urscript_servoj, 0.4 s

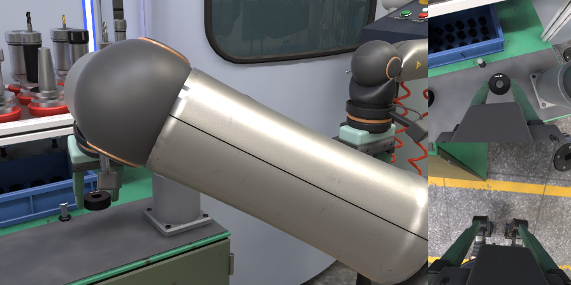R joints 107 10 -89 101 -73 91 -89, 347 20 58, 0 0 -100, 0 -100 0, 80. L joints -45 131 34 85 115 -45 11, 591 358 67, 51 -9 -86, -16 -99 1, 44. Torso joints 86. Camera -95 579 408, 79 -51 -34, -54 -84 0
servoj([1.8635, 0.1810, -1.5530, 1.7580, -1.2756, 1.5840, -1.5579]) # right
rq_move(0) # right
servoj([-0.7857, 2.2866, 0.5934, 1.4774, 2.0032, -0.7914, 0.1989]) # left
rq_move(116) # left
set_torso([0.086])

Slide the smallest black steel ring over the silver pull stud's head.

servoj([1.8625, 0.1813, -1.5535, 1.7590, -1.2765, 1.5831, -1.5579]) # right
servoj([-0.8792, 2.4323, 0.6019, 1.3342, 1.9794, -0.7968, 0.1993]) # left
rq_move(147) # left
